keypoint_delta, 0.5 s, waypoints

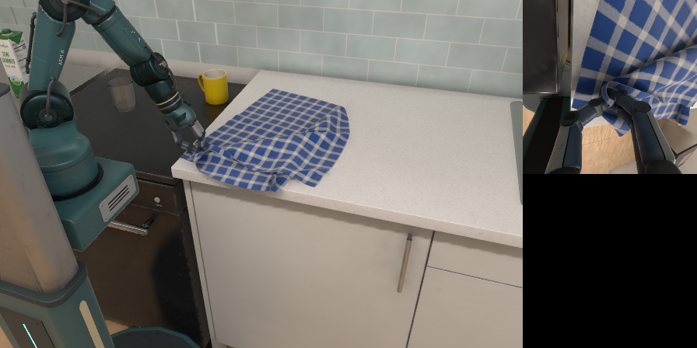R -185 616 977, 38 93 -4, 92 -38 -10, 0, tips 0 -6 120, 10 -1 121, -10 1 123. Camera 699, -2 58 81, 100 4 0

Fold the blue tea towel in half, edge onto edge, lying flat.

R502500500t500498500i500510501m500507499
